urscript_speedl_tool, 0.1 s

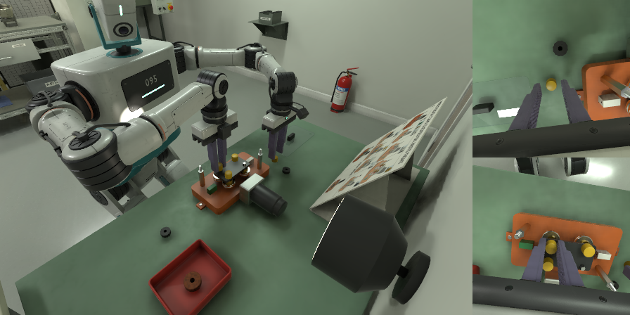R -59 485 551, 0 100 0, 69 0 73, 21. L 139 535 676, 0 100 0, -69 0 -73, 38. Base. Camera 575, -1 64 77, 100 1 0

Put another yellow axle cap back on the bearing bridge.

speedl(in_tool([-0.005, 0.002, 0.009, 0.00, 0.00, 0.00]), a=5) # right
rq_move(255) # right
speedl(in_tool([0.000, 0.000, 0.000, 0.00, 0.00, 0.00]), a=5) # left
rq_move(180) # left
set_base([0.000, 0.000, 0.00])
